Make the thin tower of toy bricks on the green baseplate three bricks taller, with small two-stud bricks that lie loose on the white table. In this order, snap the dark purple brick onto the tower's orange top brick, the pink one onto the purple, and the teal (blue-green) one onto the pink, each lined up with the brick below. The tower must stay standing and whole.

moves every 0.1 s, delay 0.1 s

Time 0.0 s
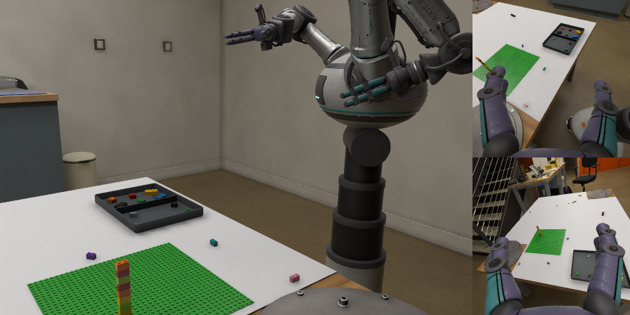C513 R506485494443516419420512559083t500450596i508549597m492549597e549470580 L549514421416545531541513590084t500550596i508451597m492451597e550456426

hold
L496501496t500496500i500504500m500504500
L490503489499498500500t500493500i500507500m500507500
L481505483498497499500t500490500i500510500m500510500
L473509481498496499500t500489500i500511500m500511500
L465512482498496499500t500490500i500511500m500511500
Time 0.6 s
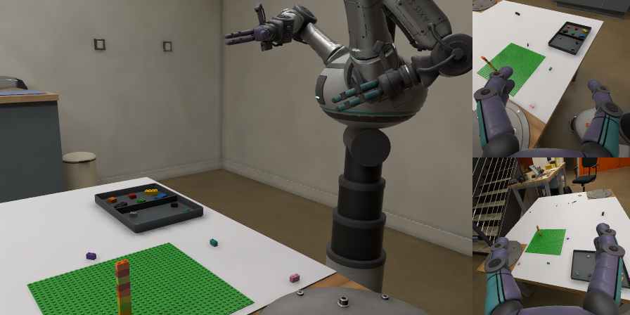C513 R506485494443516419420512559083t500450596i508549597m492549597e549470580 L543516416416546528538515591072t500542596i508459597m492459597e547457426

L458515485497495499500t500492500i500511500m500511500
L455516488497495499500i500511500m500511500
L454517490497495498500t500495500i500511500m500511500
L453518492497495498500t500495500i500512500m500512500
L453518495497495499500t500493500i500512500m500512500
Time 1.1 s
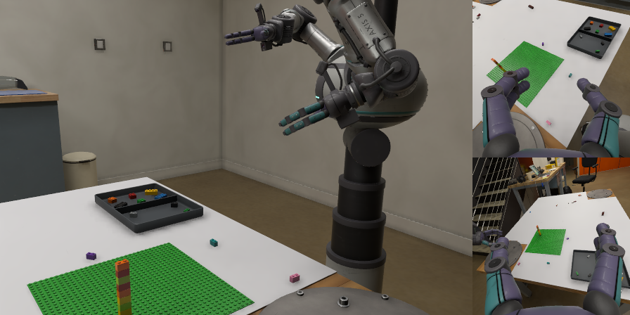C513 R506485494443516419420512559083t500450596i508549597m492549597e549470580 L520525408415549519531518593046t500532596i508475597m492475597e537461430

L453518497497495499500t500492500i500510500m500510500
L453518499497495499500t500492500i500506500m500506500
L453518500498495499500t500491500i500504500m500504500
L453518502498495499500t500494500
L453518503497495499500t500494500
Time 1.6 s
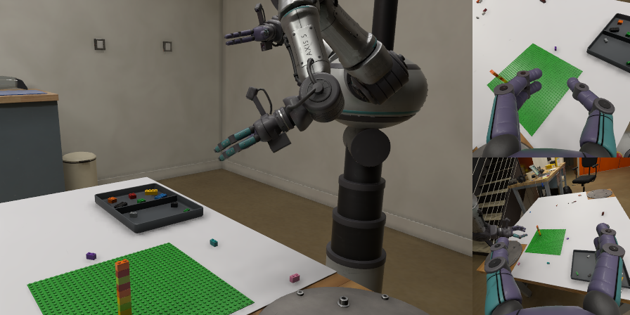C513 R505485494443516419420512559083t500450596i508549597m492549597e549470580 L493535407415552509523522595024t500521597i508486597m492486597e527467436

L453518505497495499500t500498499i500501499m500501499
L454519507497495499500t500492497i500506498m500506498
L454519508497495499500t500497500i500500499m500500499e484523515
L454519509497496499500i500499500m500499500e484526515
L455519510498496499500i500497501m500497501e486527512
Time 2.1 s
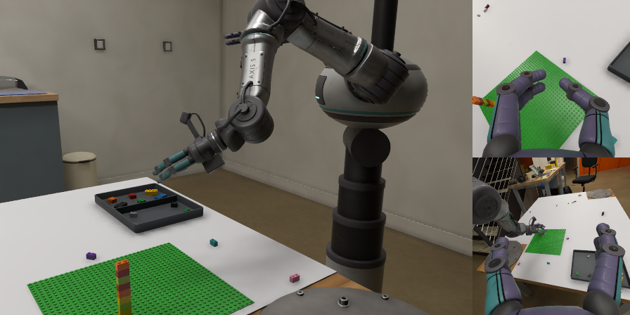C513 R505485494443516419420512559083t500450596i508549597m492549597e549470580 L468545410416554498515526595014t500514595i508489596m492489596e518478443

L455519510498495499500
L455518511497495499500
L459516511497495499500
L467513509498496499500
L476510506499497499500
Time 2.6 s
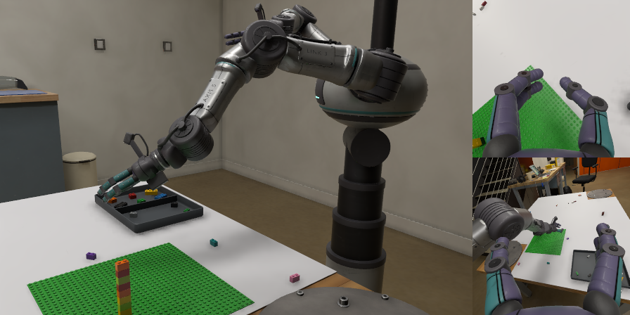C513 R505485494443516419420512559083t500450596i508549597m492549597e549470580 L444555416418556489507530595017t500514596i508487597m492487597e512493448

L484507504
L491503502499499500500
hold
hold
hold
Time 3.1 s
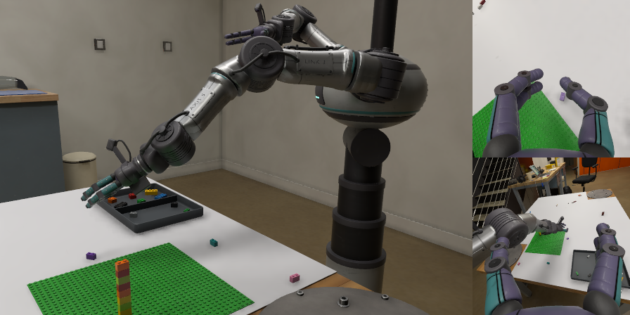C513 R505485494443516419420512559083t500450596i508549597m492549597e549470580 L438558417418556486505532595017t500514596i508487597m492487597e511500446

hold
L500500500
R501505500e500505500 L500505500e500507502
R500513500e500514500 L500514500e500515502
R500521500e500521500 L500521501e500521501
R500525500e499524501 L500524500e500525500
R500526500e497525501 L500525500e500526500
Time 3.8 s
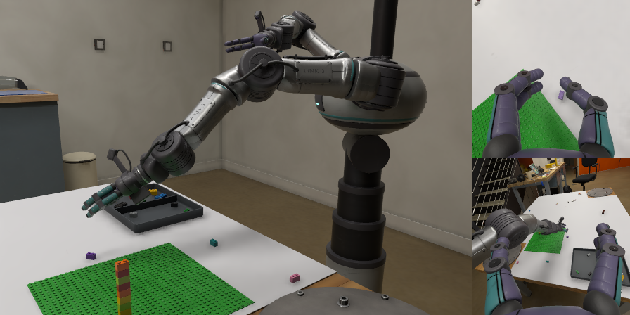C513 R505491494443516419420512559083t500450596i508549597m492549597e549475580 L438564417418556486505532595017t500514596i508487597m492487597e511506447

R500523500e498523501 L500524500e500523500
R501517500e502518500 L501518500e500518500
R501509500e505511499 L501509500e500510501
hold
R500500500
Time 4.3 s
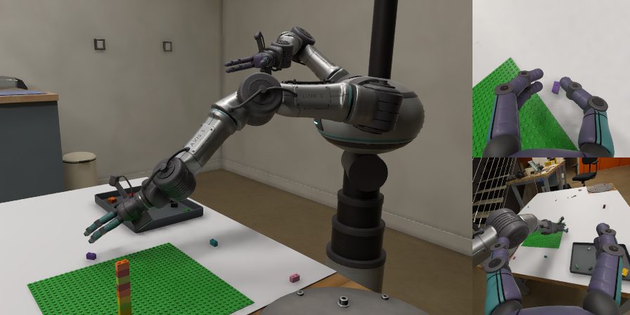C513 R506501494443516419420512559083t500450596i508549597m492549597e549486580 L438574417418556486505532595017t500514596i508487597m492487597e511517447

hold
hold
L500501500
L499503500
L498507500
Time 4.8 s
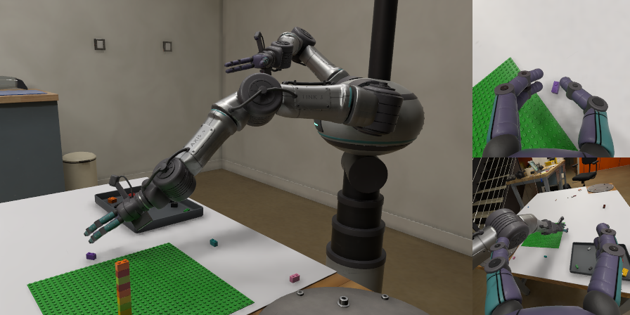C513 R506501494443516419420512559083t500450596i508549597m492549597e549486580 L438575417418556486505532595017t500514596i508487597m492487597e511517447

L497511499
L496512499
L497512499
L499511500
L500508500
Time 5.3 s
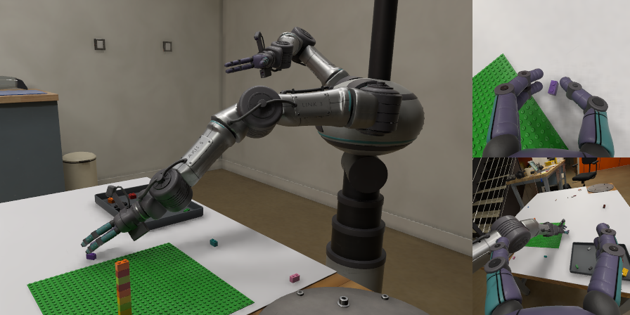C513 R506501494443516419420512559083t500450596i508549597m492549597e549486580 L436580417418556486505532595017t500514596i508487597m492487597e511523445

L500504500
L500502500
hold
hold
Lt500496500m500509499
Lt500488499
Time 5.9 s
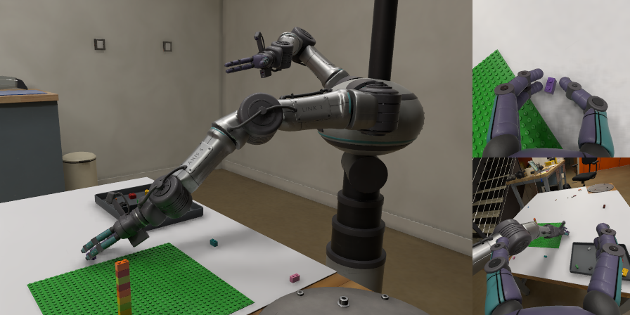C513 R506501494443516419420512559083t500450596i508549597m492549597e549486580 L436582417418556486505532595016t500514596i508487597m492487597e511526444

hold
hold
Lt500494499m500506499
Lm500510498
Lm500514496
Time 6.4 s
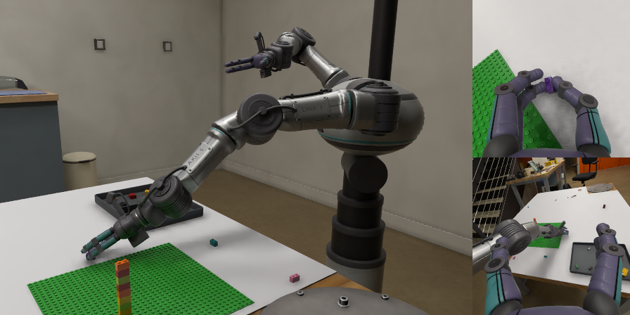C513 R506501494443516419420512559083t500450596i508549597m492549597e549486580 L436582417418556486505532595005t500505597i508487597m492492597e511526444

Lm500515494
hold
Lm500512495
hold
hold
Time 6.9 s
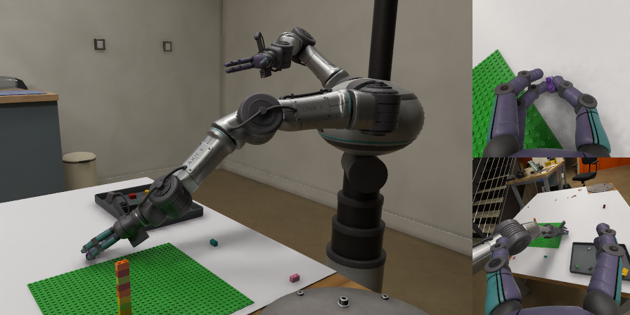C513 R506501494443516419420512559083t500450596i508549597m492549597e549486580 L436582417418556486505532595005t500507598i508487597m492494598e511526444

L500491500
L501480499
L506472493499498501500
L512468485498495501500
L519469476497492501500
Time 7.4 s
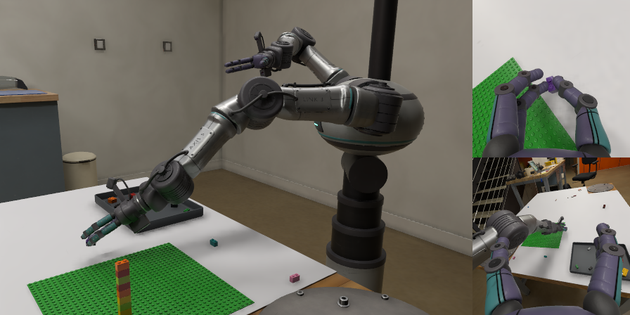C513 R506501494443516419420512559083t500450596i508549597m492549597e549486580 L438573415418555483503533594006t500507598i508487597m492494598e511518445

L524473469497490501500e504475506
L527476465497489501500
L528478464496488501500
L529480463496487502500
L529482463496487502500
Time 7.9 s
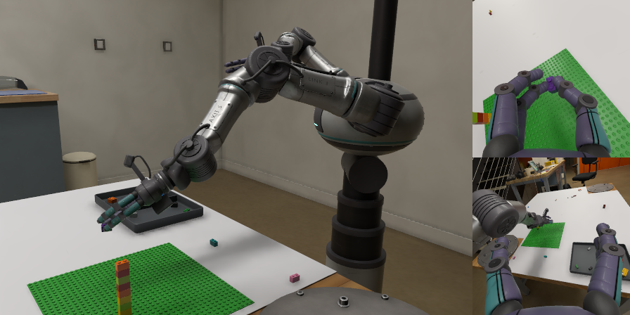C513 R506501494443516419420512559083t500450596i508549597m492549597e549486580 L452560397422552464484538591006t500507598i508487597m492494598e513505447

L529487462496487501500
L529493462496488501500
L525499468496490502500e498507495
L520503475497491501500e497510496
L514503482498493501500e498508496
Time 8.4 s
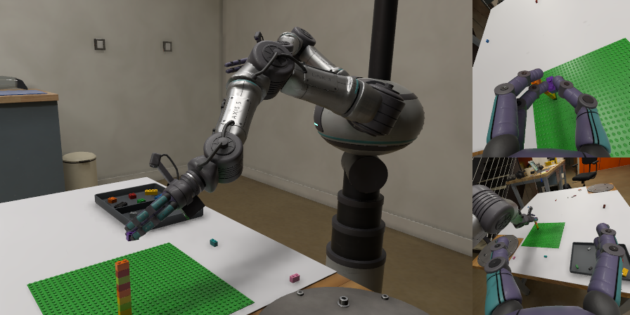C513 R506501494443516419420512559083t500450596i508549597m492549597e549486580 L467555378431546445464544582006t500507598i508487597m492494598e514503444

L510502488499496501500e499506496
L505501494
hold
hold
L497500498500500499500
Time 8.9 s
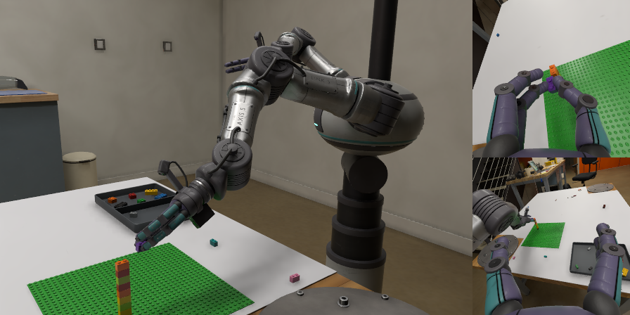C513 R506501494443516419420512559083t500450596i508549597m492549597e549486580 L470556373433545441459544580006t500507598i508487597m492494598e514505442

L494500495499501498500
L492500494499501498500
L491500494499502498500
L492501493499502497500
L493501494
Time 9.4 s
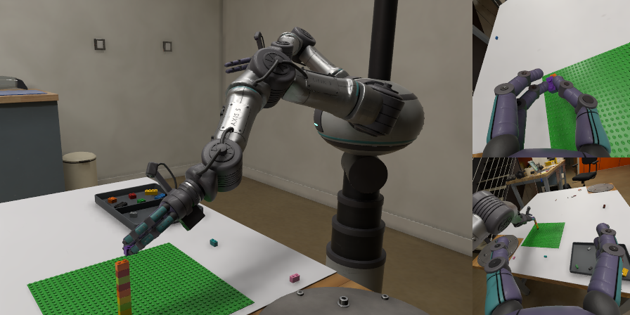C513 R506501494443516419420512559083t500450596i508549597m492549597e549486580 L466556371434547441462547580006t500507598i508487597m492495598e514506439

L495501496
L498502498
L499501499
hold
hold
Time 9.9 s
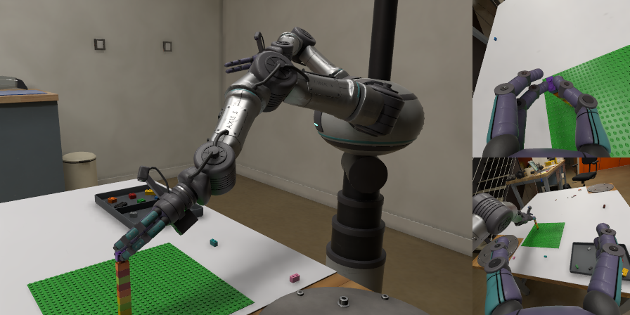C513 R506501494443516419420512559083t500450596i508549597m492549597e549486580 L464557369434547442463548580006t500507598i508487597m492495598e515508436

hold
L501500500499501499500
L501501500
hold
hold
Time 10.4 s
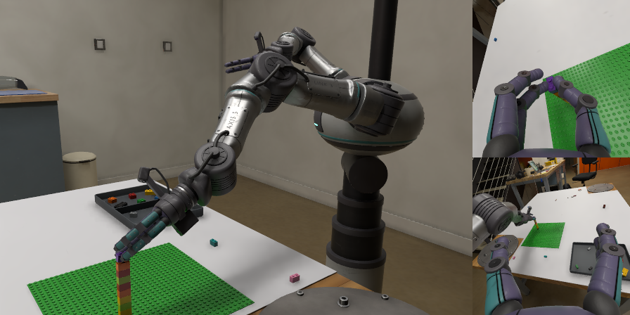C513 R506501494443516419420512559083t500450596i508549597m492549597e549486580 L465558369434547442464548580006t500507598i508487597m492495598e515508436

L499500500
L499501500
hold
hold
L500501499
